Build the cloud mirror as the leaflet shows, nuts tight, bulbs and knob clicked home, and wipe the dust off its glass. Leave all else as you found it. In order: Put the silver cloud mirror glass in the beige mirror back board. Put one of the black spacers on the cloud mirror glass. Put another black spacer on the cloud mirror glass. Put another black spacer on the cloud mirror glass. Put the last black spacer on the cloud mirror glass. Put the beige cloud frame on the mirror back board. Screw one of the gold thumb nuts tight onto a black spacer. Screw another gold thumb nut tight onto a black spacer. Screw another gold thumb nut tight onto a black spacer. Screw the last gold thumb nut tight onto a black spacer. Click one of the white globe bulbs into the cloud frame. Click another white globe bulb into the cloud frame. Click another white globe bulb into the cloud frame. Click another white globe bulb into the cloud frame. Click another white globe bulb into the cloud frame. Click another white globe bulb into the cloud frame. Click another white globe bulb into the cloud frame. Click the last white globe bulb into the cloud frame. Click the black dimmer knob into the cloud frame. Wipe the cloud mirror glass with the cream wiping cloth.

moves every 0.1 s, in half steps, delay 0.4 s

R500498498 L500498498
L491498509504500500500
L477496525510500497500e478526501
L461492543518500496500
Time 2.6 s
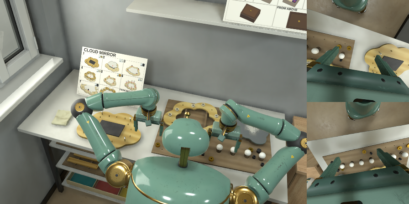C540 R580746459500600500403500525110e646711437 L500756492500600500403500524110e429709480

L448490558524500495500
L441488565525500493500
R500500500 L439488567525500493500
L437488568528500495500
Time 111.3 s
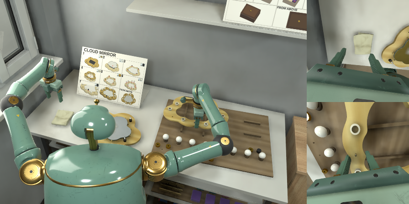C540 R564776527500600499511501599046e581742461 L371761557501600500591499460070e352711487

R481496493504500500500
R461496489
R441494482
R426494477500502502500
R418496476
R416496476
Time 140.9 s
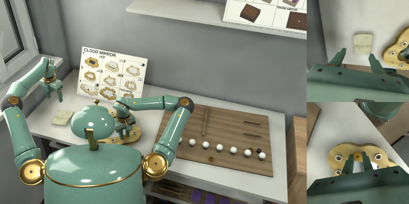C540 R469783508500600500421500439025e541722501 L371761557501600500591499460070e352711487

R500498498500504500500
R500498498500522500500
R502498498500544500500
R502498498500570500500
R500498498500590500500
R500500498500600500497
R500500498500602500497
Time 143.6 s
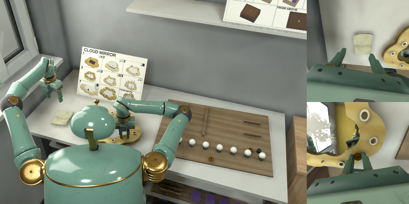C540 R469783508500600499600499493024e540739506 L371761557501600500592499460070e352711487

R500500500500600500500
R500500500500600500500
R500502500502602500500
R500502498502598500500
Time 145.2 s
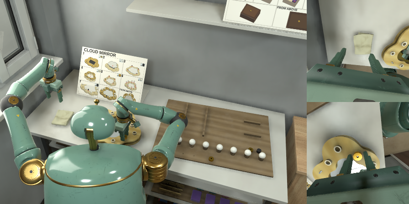C540 R469783508500600500462500407034e537752508 L371761557501600500591499460070e352711487

R500500498500410500500
R500500498500400500500e506482498
R500498498500398500500
R500498500500400500500
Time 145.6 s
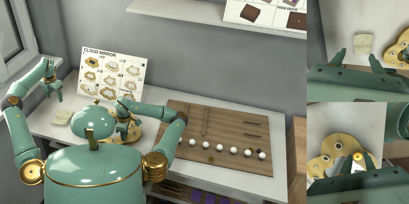C540 R469782508500600500485500401034e537751508 L371761557501600500591499460070e352711487

R500500500500400500500
R500498498500400500500
R502498498500400500500
R502498498500400502500
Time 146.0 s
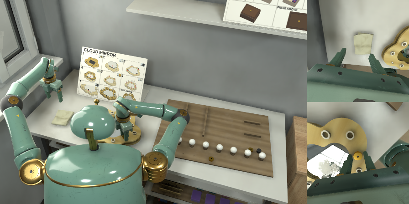C540 R469783508500600500557500418034e539746507 L371761557501600500591499460070e352711487

R500498500500400502500
R500498500500400500500
R500498498500398500500
R500498498500398500500
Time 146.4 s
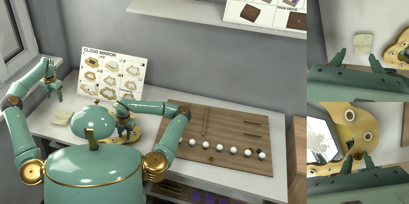C540 R469783508501600500598499480034e540740507 L371761557501600500591499460070e352711487

R500500498500400500500
R500500498500400500500
R500498500500400500500
R500498500500400500500
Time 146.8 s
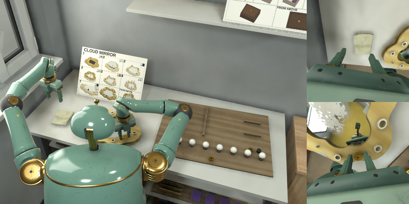C540 R469783508500600500584500554034e541736505 L371761557501600500591499460070e352711487

R500498498498398500500
R502498498498400500500
R500498498500400502500
R500498500500400502500
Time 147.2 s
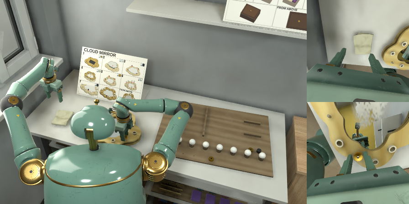C540 R469783508501600500514500599034e541730504 L371761557501600500591499460070e352711487

R500498500500400500500
R500498500500400500500
R500498498500398500500
R500498498500398500500
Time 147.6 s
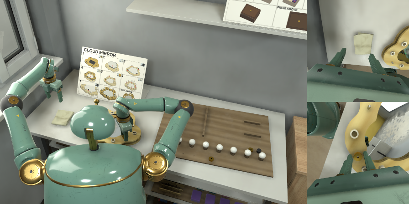C540 R469783508500600500449500586034e541728503 L371761557501600500591499460070e352711487

R500498498500400500500
R502500498500400500500
R500500500500402500500
R500498500500420500500
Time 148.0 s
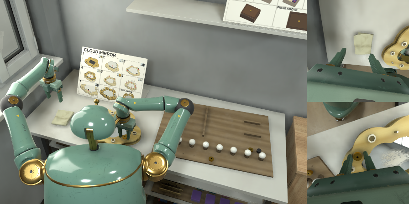C540 R469783508500600500404500527034e541725502 L371761557501600500591499460070e352711487

R500498498500444500500
R500498498500470500500
hold
hold
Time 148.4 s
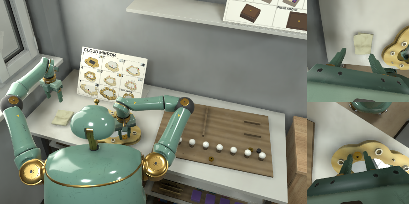C540 R469783508500600500411500455034e541723502 L371761557501600500591499460070e352711487

R500500498500500500497
hold
R500498498500500500497
hold
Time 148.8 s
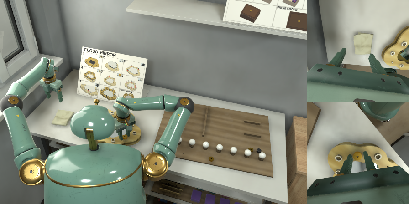C540 R469782508500600500421500439034e541722501 L371761557501600500591499460070e352711487

R500498500500500500497
hold
R500498498500500500497
hold
